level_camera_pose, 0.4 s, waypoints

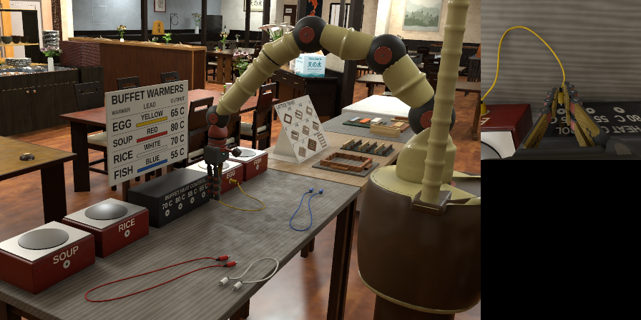R -63 617 1662, 0 100 0, -48 0 -88, 12. Base. Camera 674, 1 28 96, 100 -4 0
R484654665500600500452500412012 B500500500

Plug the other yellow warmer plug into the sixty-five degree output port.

R483654666500600500452500412000 B501499500
